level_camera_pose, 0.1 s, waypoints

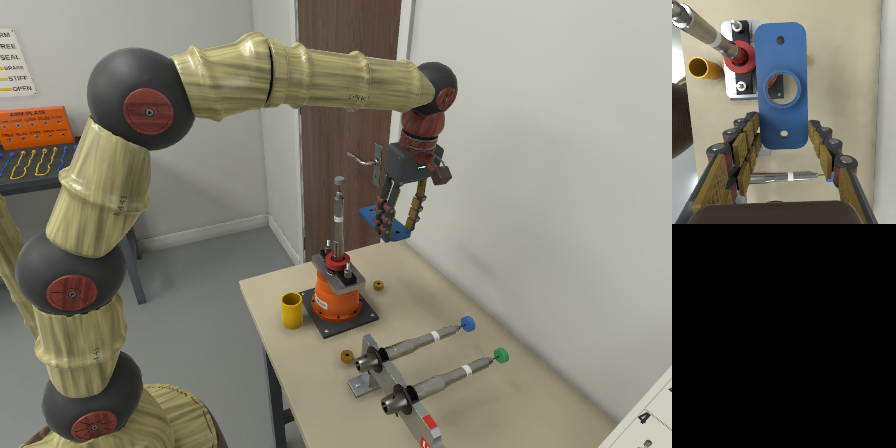R 131 400 675, -8 99 14, 90 1 44, 55. Camera 1506, 1 51 86, 100 -2 0
R533600419492599514590501544055

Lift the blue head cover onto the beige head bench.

R538617418493599514590500544042
